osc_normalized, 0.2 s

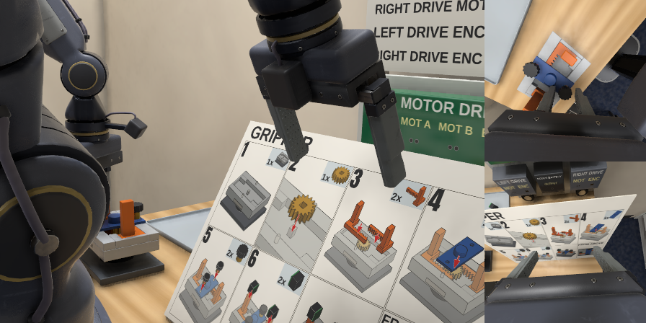R 352 -240 272, 42 0 -91, -1 -100 0, 110. L 302 241 102, 1 1 -100, -88 -47 -1, 39. Base. Camera -29 -571 379, 61 76 -22, 79 -62 1

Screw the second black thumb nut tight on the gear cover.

[0.000, 0.000, 0.000, 0.000, 0.000, 0.000, -1.00, 0.006, 0.000, -0.005, 0.001, -0.001, 0.364, 0.30, 0.000, 0.000, 0.000]
